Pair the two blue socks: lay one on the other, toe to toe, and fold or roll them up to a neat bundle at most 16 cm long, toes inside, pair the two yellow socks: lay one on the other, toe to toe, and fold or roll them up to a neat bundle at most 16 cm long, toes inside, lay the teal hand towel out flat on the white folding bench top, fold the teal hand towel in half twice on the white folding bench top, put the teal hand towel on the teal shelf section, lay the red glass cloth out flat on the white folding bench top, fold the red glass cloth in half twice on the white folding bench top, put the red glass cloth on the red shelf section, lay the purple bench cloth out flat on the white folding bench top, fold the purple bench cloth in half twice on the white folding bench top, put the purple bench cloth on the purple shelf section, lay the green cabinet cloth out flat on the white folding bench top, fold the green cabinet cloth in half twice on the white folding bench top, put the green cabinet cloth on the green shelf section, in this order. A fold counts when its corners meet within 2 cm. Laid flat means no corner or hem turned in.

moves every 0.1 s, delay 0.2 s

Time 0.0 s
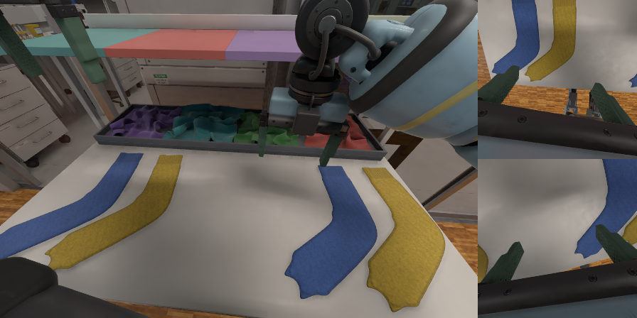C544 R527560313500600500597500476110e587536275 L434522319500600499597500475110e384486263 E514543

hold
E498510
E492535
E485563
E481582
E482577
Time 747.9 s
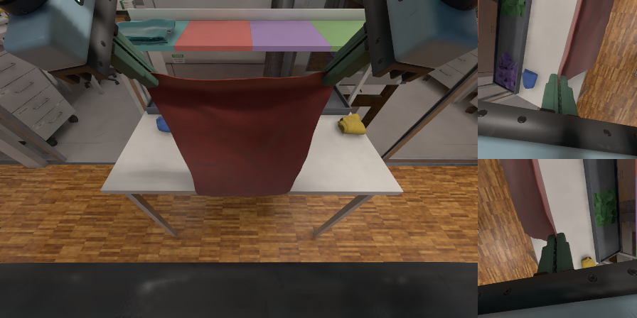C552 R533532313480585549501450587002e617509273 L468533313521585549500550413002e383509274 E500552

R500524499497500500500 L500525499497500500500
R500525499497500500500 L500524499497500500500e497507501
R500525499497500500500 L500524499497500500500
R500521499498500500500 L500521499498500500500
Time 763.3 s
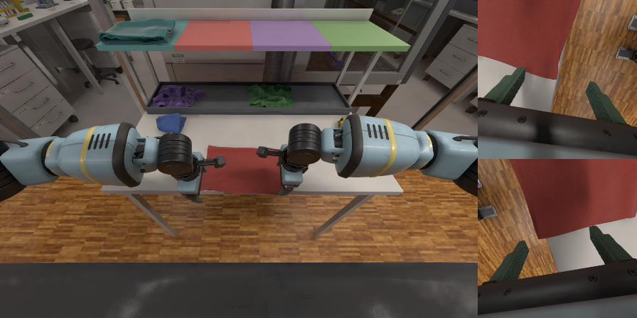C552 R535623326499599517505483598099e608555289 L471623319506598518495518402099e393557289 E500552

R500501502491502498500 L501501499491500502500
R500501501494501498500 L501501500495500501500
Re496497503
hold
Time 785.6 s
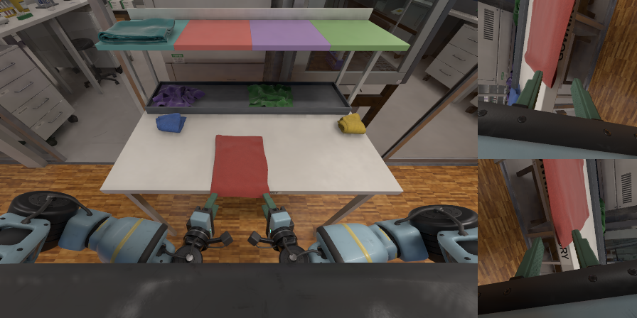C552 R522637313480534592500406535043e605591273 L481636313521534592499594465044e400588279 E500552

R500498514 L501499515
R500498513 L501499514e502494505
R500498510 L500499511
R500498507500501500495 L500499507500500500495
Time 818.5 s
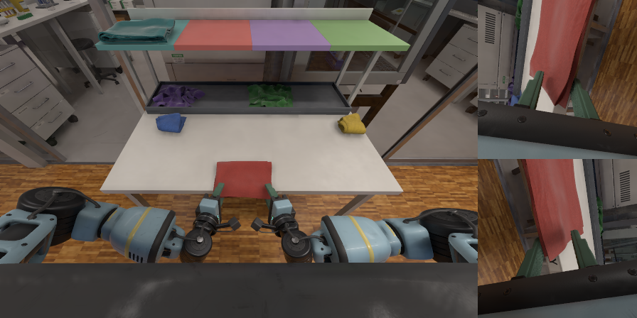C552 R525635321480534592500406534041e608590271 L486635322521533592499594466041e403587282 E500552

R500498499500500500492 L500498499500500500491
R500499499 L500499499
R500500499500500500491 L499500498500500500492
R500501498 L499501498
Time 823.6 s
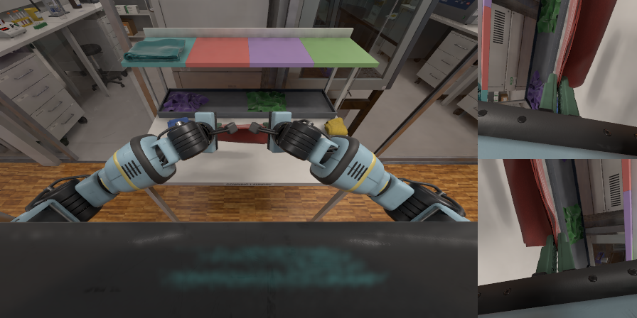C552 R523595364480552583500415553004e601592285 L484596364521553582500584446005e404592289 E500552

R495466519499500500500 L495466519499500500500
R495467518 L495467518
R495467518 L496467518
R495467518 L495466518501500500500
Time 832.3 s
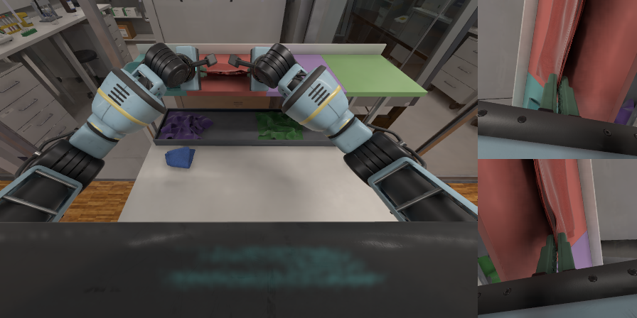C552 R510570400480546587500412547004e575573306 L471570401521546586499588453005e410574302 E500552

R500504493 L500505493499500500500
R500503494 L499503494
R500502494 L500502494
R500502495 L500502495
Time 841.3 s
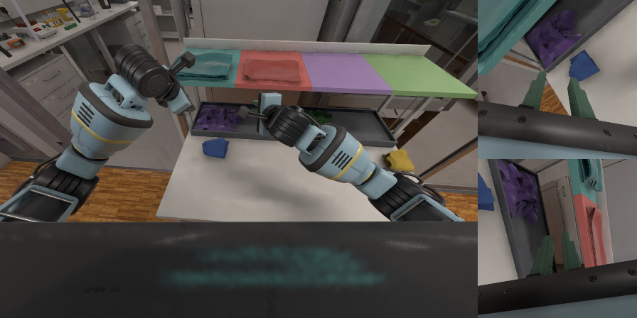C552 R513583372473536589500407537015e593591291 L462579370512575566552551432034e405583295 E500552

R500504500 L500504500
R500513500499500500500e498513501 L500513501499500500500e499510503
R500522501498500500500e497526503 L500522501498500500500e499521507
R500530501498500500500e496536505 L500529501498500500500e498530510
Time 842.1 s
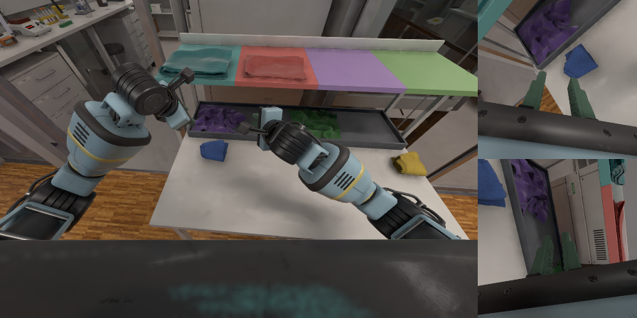C552 R513589360473539588500408540015e592596280 L462584358512576563552549430034e404586286 E500552

R500517500e497529506 L500517500e500525509
R500516500e497529505 L500517500e500525509
R500517500501500500500e496529505 L500517500501500500500e501524508
R500517500e496528504 L500517500e500524507
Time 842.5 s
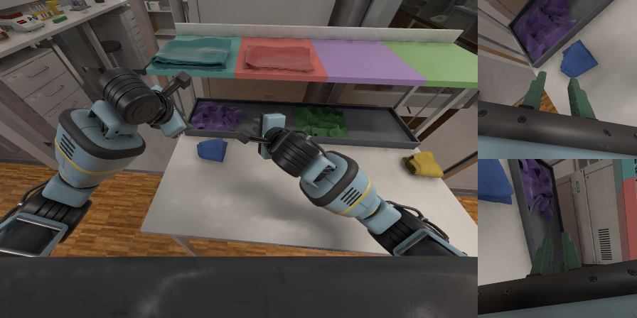C552 R513586352473538588500408540015e591599274 L461582350512576564552550431034e403587282 E500552

R500517500e497527504 L500517500e500523507
R500516500501500500500e496526504 L500516500e501522507
R500515500e496526503 L500515500501500500500e501521506
R500514500e496524503 L501515500e500520506
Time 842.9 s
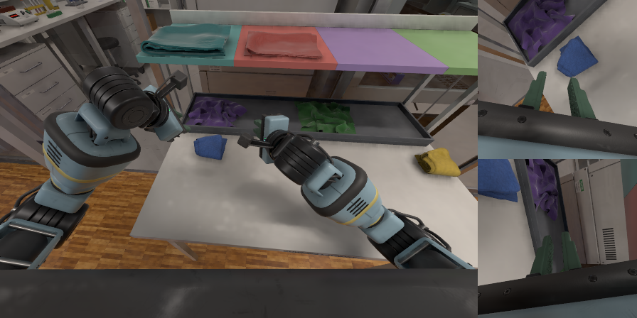C552 R513583346473537589500408539015e589600270 L461578344512576564552550431034e403586279 E500552

R500511500501500500500e495522505 L500512500e501517507
Re496514504 L500504500501500500500e500509506
R500500501
hold
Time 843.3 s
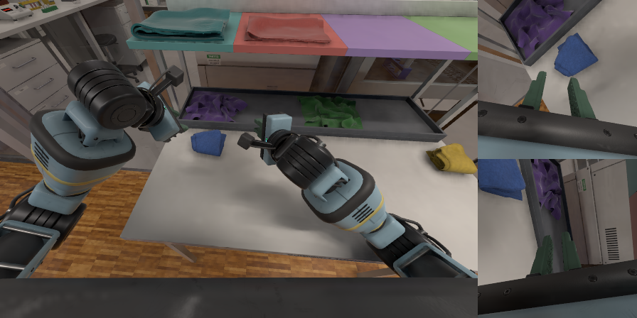C552 R513578343473536589500407538015e588601268 L462574341512575565552551432034e404585279 E500552

hold
hold
R501502500500501501505 L500501501500500500505
R502502500499502501500 L502502502
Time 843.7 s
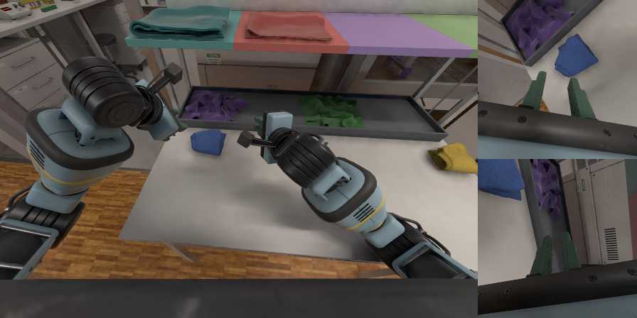C552 R513577343473536589500407537015e587601269 L462573340512574566552551432034e404585279 E500552

R503502501498502501500 L505504504
R506503503497504502500 L508506507
R509504504495506503500 L511507510
R511505505494508504500 L514509513
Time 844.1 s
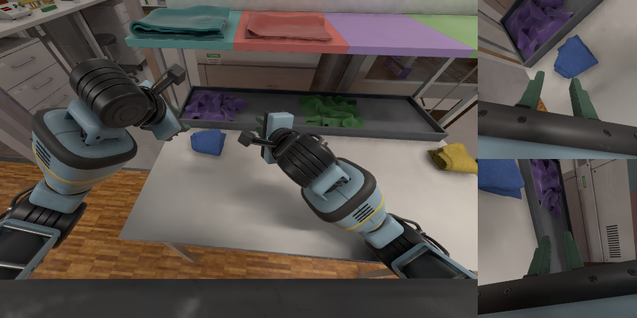C552 R514578343475537589503408539020e587602269 L463574342512574566552552432039e404585280 E500552

R511505506493509504504 L516510515
R510506507493510505500 L515510515
R508506507493510506503 L514510514500500500505
R507506508493509506500 L510509514
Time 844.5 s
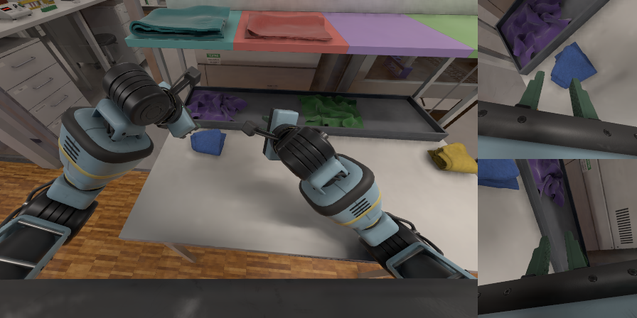C552 R519580345483544588513412546024e584602269 L469578347512575565552551432039e409586281 E500552

R503506508493508506503 L508508514500500499503
R501506509494508506500 L505507514499498498500
R500506510494509508500 L505506513498497497500
R501506512493509509500 L506506512497496495500
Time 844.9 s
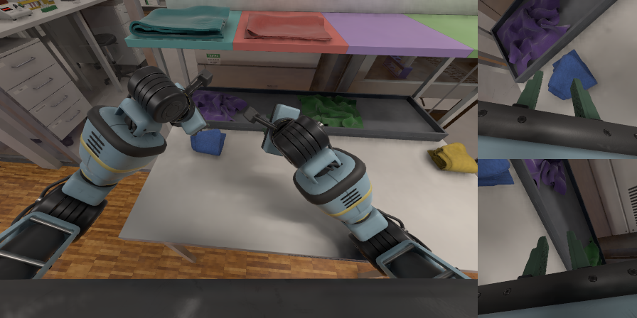C552 R521582349490552585528419552029e579602271 L473582354512575565553551432043e413586283 E500552

R500506513493509510505 L505507512496494494503
R499507513494509511500 L505507512496493493500
R498507514494509512503 L504506512496493493503
R498506514494509512500 L504506511495493493500
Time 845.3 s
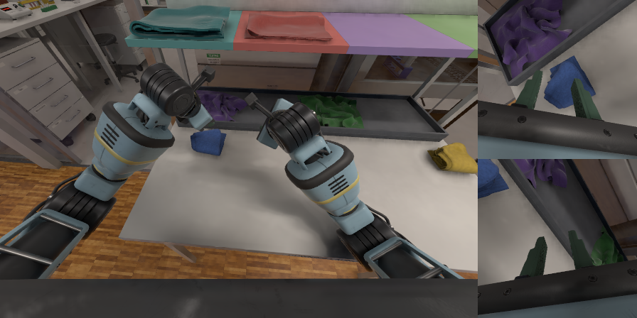C552 R521585354494559580546430555034e572602273 L475584359513577562562543434046e418586284 E500552

R498506514494509511500 L503506512495492492500
R498506513494509511500 L503506512496492492500
R498506512494510511505 L502506511497492493503
R497506512494510510500 L501506511498492494500
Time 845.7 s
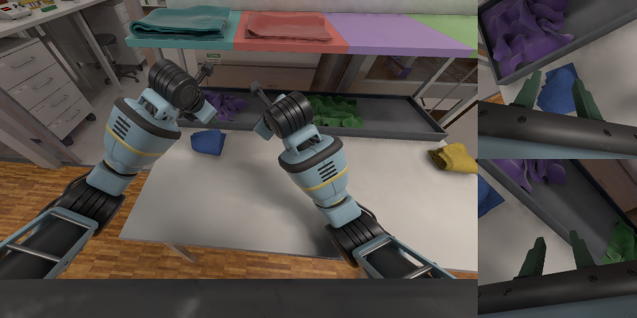C552 R521588360494565576564444553037e565601274 L477587364515580558573531439048e423586286 E500552

R496506511494510510500 L500507512498491495500
R495506511495511510500 L500507513498491494500
R494507511494513511504 L500507514498490494500
R493508512494513511500 L498507515498489494500
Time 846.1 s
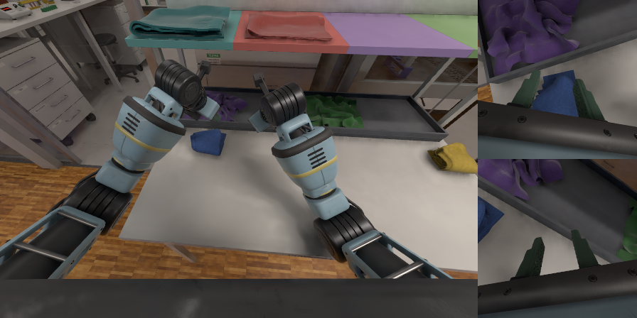C552 R519590365494571570579460547042e558599276 L478590369515581557582522448051e427586286 E500552

R493507512494513511500 L498506514498489494505
R493507512494513511500 L497506514498489494500
R492506511494513511505 L498507513498489494500
R492506510495512510500 L498507512498490495500
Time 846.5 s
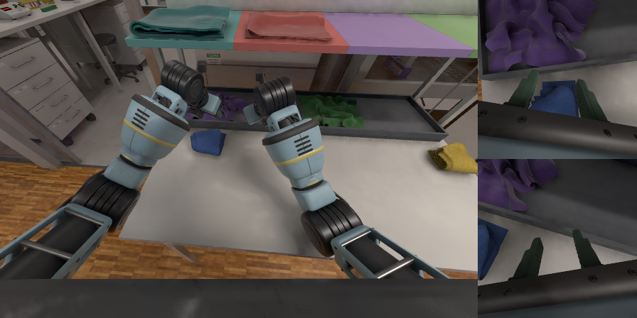C552 R517593371495576565592478532046e550596278 L477593375513581557591512461056e431585287 E500552

R492506509495512509500 L497506511498490495500
R493505508496510507500e494489506 L497505510499491496500
R494504506497508506504e501490507 L498504508499493497500
R496503504498506504500e502493506 L499503506499495498500
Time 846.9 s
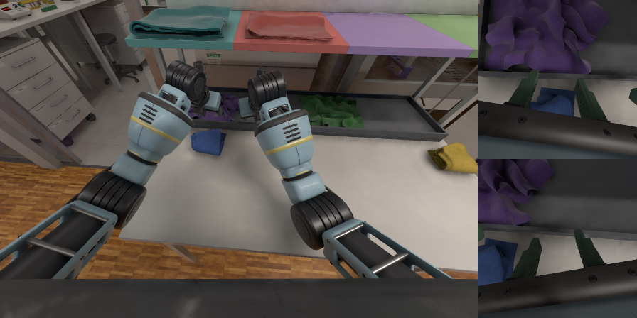C552 R513596375495580559599494516051e543591280 L475595381511582556597503476056e435584289 E500552

R498502503498503503500 L500502503500497498500
L499501501
hold
R500500499500501500500
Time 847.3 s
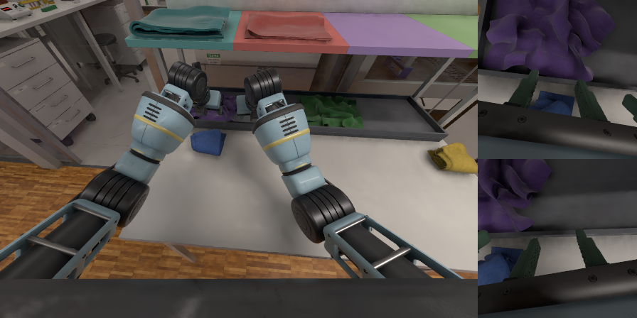C552 R512597377495582557600500509055e543588283 L475597383510582556598500482056e437583289 E500552

hold
hold
B500500501
B502503511
B506509525
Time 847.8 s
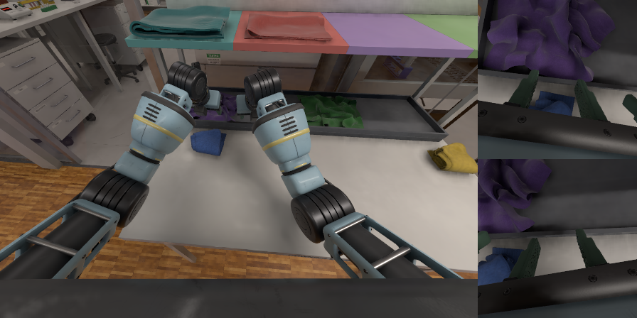C552 R512597377495582557600501508055e543588283 L475597383510582556598500482056e436583289 E500552

R498501501 B508512534
B507511529
B503505515
hold
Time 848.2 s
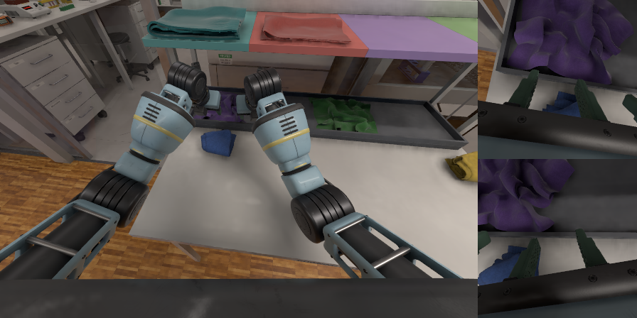C552 R511597377495582557600501508055e543588283 L475597383510582556598500482056e436583289 E500552

hold
L501500500
hold
hold
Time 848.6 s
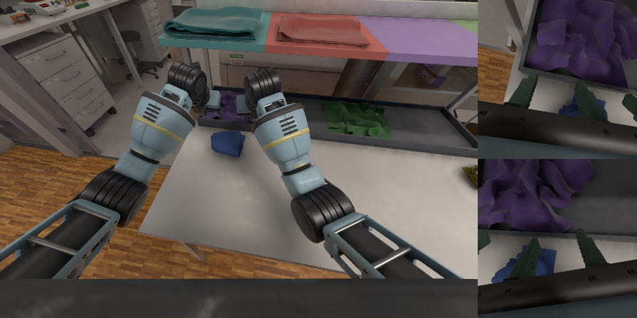C552 R511597377495582557600501508055e543588283 L475596383510582556598500482056e436583289 E500552

hold
hold
hold
R500500501500500500503 L500500500500500500495
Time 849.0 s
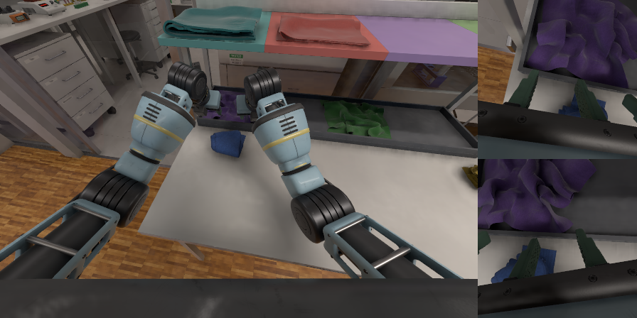C552 R512597377495582557600501508055e543588283 L475597383510582556598500482056e436583289 E500552

R499501502500501500500 L499501502
R497501504500503500494 L497502505500500500492
R495502508500505500500e498491506 L494503508
R494503512500507500500e500486509 L492504510500500500497
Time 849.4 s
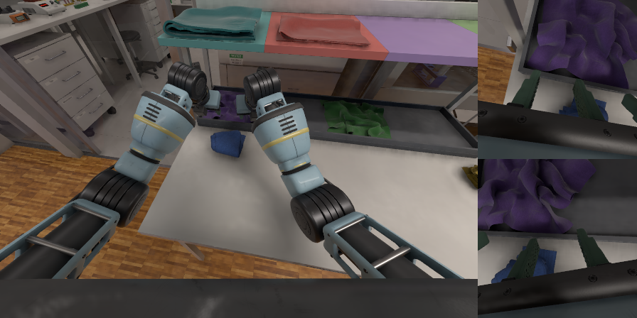C552 R511598377496582557600501507058e543587283 L475597384510582556598500482047e436583289 E500552

R496504514500508499500e497484509 L492505512
R496504514501508500500e493484507 L493505514500500500496
R496505512501506500500 L495506512
R498506511500504500503 L497506510
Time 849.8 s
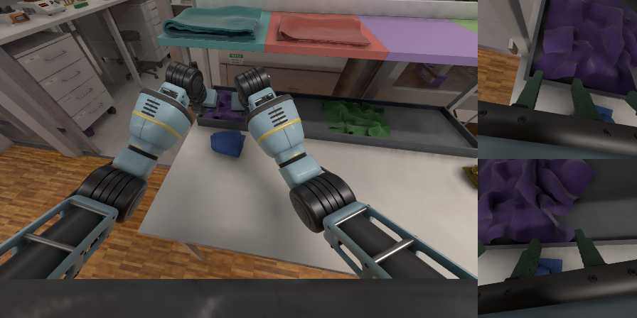C552 R509599382502582557600500496052e542582286 L472598388510582556598500482040e436580290 E500552

R500507510499502500500 L499508509499500500500
R501508509498500500497 L501509509498500500500
R501508506498500500500 L502509506498500500500
R501506504498500500500 L502506504498500501500
